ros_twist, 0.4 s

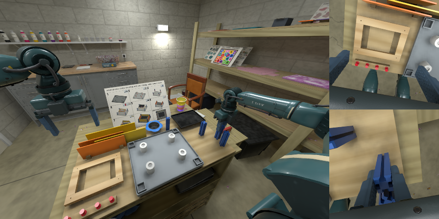R 418 -510 108, 0 0 -100, 1 -100 0, 24. L 489 130 283, 0 0 -100, 0 -100 0, 110. Base. Head -23 33. Camera 112 -35 535, 77 -33 -54, -39 -92 0

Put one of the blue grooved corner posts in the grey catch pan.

right_twist: {linear: {x: -0.026, y: 0.124, z: 0.101}, angular: {x: 0.00, y: 0.00, z: 0.00}}
right_gripper: {position: 0.010}
left_twist: {linear: {x: 0.000, y: 0.000, z: 0.000}, angular: {x: 0.00, y: 0.00, z: 0.00}}
left_gripper: {position: 0.110}
cmd_vel: {linear: {x: 0.000, y: 0.000}, angular: {z: 0.000}}
head: {pan: 0.00, tilt: 0.00}
